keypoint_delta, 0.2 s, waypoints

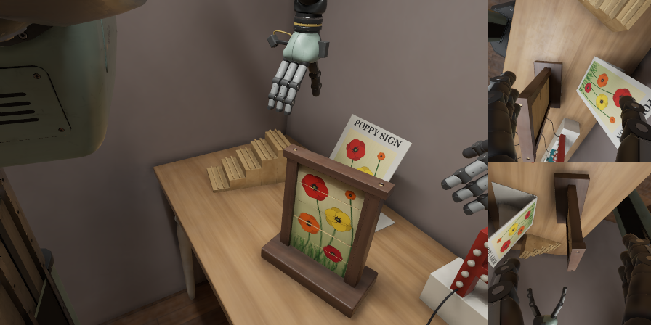R 351 269 414, -50 79 36, -58 0 -82, 126, tips 0 -75 145, 23 74 147, 0 74 147, -23 74 147. L 130 261 716, -2 100 -1, 68 2 73, 126, tips 0 76 145, 23 -74 147, 0 -74 147, -23 -74 147. Base. Camera 1399, 0 53 85, 100 0 0

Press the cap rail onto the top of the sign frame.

R500500500 L491500528500500500500500500t500500501i500500500m500500500r500500500 B500500500
